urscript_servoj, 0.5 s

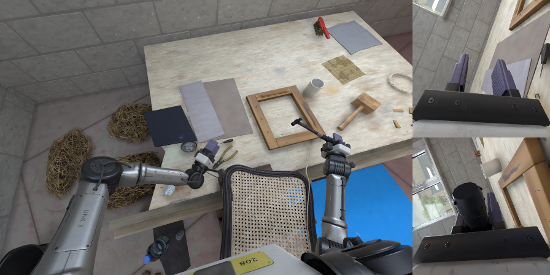R joints -21 19 40 94 10 -11 -63, 329 -679 149, 77 -61 -20, -5 24 -97, 21. L joints 60 11 -125 95 -61 -66 -129, 430 -106 174, 69 -72 8, -11 -21 -97, 40. Torso joints 111. Base. Camera 216 -14 816, 37 -9 -92, -25 -97 0
servoj([-0.3623, 0.3297, 0.6903, 1.6464, 0.1739, -0.1924, -1.1062]) # right
rq_move(198) # right
servoj([1.0559, 0.1941, -2.1783, 1.6569, -1.0606, -1.1601, -2.2536]) # left
rq_move(145) # left
set_torso([0.111])
set_base([0.000, 0.000, 0.0000])

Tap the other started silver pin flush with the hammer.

servoj([-0.4080, 0.3597, 0.4898, 1.8523, 0.1313, -0.2723, -1.1366]) # right
rq_move(255) # right
